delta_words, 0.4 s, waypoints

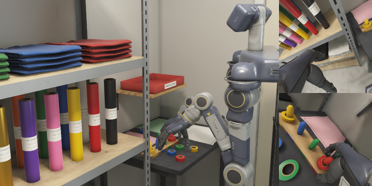R 172 695 1884, 0 100 0, -97 0 26, 70, tips 15 5 124, 24 89 126, 6 89 125, -10 41 63, -21 39 58. L 140 544 1357, 0 100 0, 97 0 -26, 96, tips 15 12 123, 21 -106 124, 4 -106 125, -13 -107 122, -28 -104 102. Base. Camera 1490, 0 22 97, 100 2 0

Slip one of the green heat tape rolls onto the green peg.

R up 4 tipaway 0 open 1t500499500i500500500m500501500r500499502l500500502
